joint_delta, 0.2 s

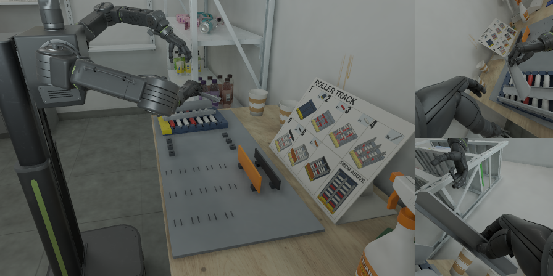R joints 80 36 -115 117 -44 -66 121, 539 3 161, 76 43 -49, 44 22 87, 0, tips 13 33 104, 20 43 106, 6 44 105, -9 36 47, -18 35 43. L joints 127 64 -120 118 93 -46 19, 501 199 253, 7 -5 -100, -81 58 -9, 64, tips 13 -1 105, 20 -77 106, 5 -77 105, -8 -34 55, -18 -32 50. Torso joints 788. Base. Camera 252 -1100 541, 25 85 -46, 96 -28 0

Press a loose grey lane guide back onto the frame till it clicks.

R523521494508516555511500t507536477i493479489m498481488r500500500l500500500 L500500500500500500500501t500501500i500500500m500499501r500500499l500500500 B500500500
